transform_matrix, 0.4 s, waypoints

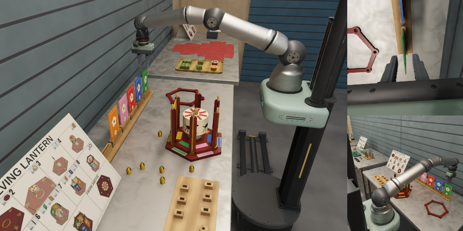R 760 -62 1014, 2 0 -100, 100 1 2, 28. Base. Camera 319 1233 1514, 18 -84 -52, -98 -21 0
matrix: -0.011 1.000 0.020 0.760 1.000 0.011 0.000 -0.062 0.000 0.020 -1.000 1.014; gripper: 0.028
base: 0.000 0.000 0.000

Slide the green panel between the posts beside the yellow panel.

matrix: -0.006 1.000 0.013 0.756 1.000 0.006 0.003 -0.068 0.003 0.013 -1.000 0.972
